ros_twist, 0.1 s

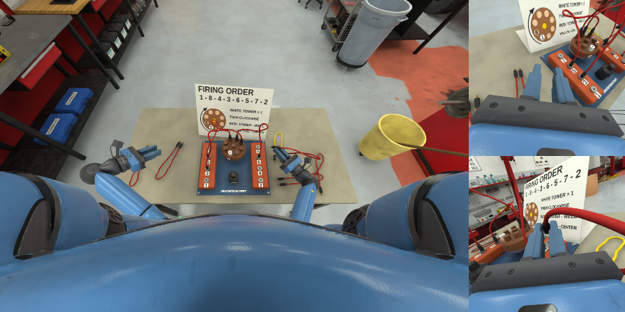R 483 -218 139, 78 62 10, 63 -77 -14, 14. L 431 349 222, 66 -61 -44, -68 -73 0, 23. Base. Head 0 63. Camera 94 0 832, 45 0 -89, 0 -100 0

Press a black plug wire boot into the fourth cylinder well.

right_twist: {linear: {x: 0.080, y: -0.142, z: -0.067}, angular: {x: 0.44, y: 0.24, z: -0.87}}
right_gripper: {position: 0.000}
left_twist: {linear: {x: 0.000, y: 0.000, z: 0.000}, angular: {x: 0.00, y: 0.00, z: 0.00}}
left_gripper: {position: 0.023}
cmd_vel: {linear: {x: 0.000, y: 0.000}, angular: {z: 0.00}}
head: {pan: 0.00, tilt: 0.00}
